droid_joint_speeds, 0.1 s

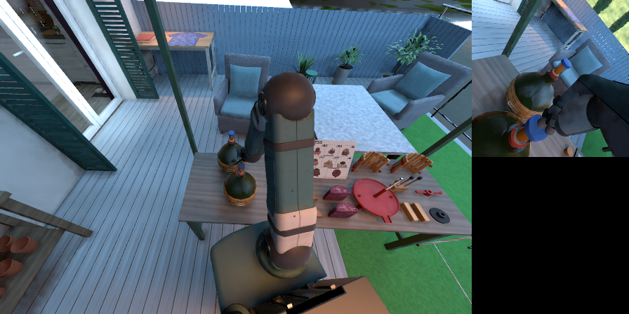R joints 6 27 135 -19 0, 505 -29 1093, 0 0 -100, 99 -11 0, 0, tips 14 55 120, 21 42 122, 5 41 119. Torso joints 858. Base. Head -17 52. Camera 12 151 1804, 59 -18 -78, -29 -96 0

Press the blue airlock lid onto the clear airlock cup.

[-0.02, 0.00, -0.03, 0.04, -0.05, 1.00, -0.024, -0.213, 0.099, 0.020, 0.175, 0.070, -0.007, 0.139, 0.034, 0.000, 0.000, 0.000, 0.00, 0.00, 0.00]
